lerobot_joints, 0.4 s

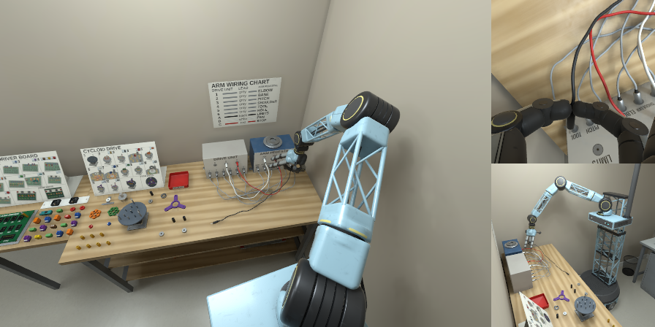R joints 46 65 26 84 -33 32 -61, 757 -360 132, 14 4 -99, 59 80 11, 0, tips 0 -14 158, 30 126 156, 0 9 160, -30 126 155. Torso joints 721. Base. Camera 17 178 1075, 67 -22 -71, -31 -95 0
{"j1.pos": 46.0, "j2.pos": 65.0, "j3.pos": 25.8, "j4.pos": 83.9, "j5.pos": -32.6, "j6.pos": 32.4, "j7.pos": -61.0, "grip.pos": 0, "thumb_x.pos": 0.0, "thumb_y.pos": -14.5, "thumb_z.pos": 157.6, "index_x.pos": 30.3, "index_y.pos": 126.1, "index_z.pos": 155.7, "middle_x.pos": 0.0, "middle_y.pos": 9.1, "middle_z.pos": 160.3, "ring_x.pos": -30.3, "ring_y.pos": 126.0, "ring_z.pos": 155.4, "t1.pos": 721.4, "forward.pos": 0.0, "left.pos": 0.0, "turn_left.pos": 0.0}

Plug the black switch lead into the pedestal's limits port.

{"j1.pos": 49.1, "j2.pos": 70.0, "j3.pos": 32.7, "j4.pos": 77.4, "j5.pos": -35.8, "j6.pos": 38.7, "j7.pos": -79.4, "grip.pos": 0, "thumb_x.pos": 0.0, "thumb_y.pos": -11.7, "thumb_z.pos": 156.4, "index_x.pos": 30.3, "index_y.pos": 126.4, "index_z.pos": 155.5, "middle_x.pos": 0.0, "middle_y.pos": 4.7, "middle_z.pos": 157.5, "ring_x.pos": -30.3, "ring_y.pos": 126.3, "ring_z.pos": 155.1, "t1.pos": 721.3, "forward.pos": 0.2, "left.pos": 0.0, "turn_left.pos": 0.0}
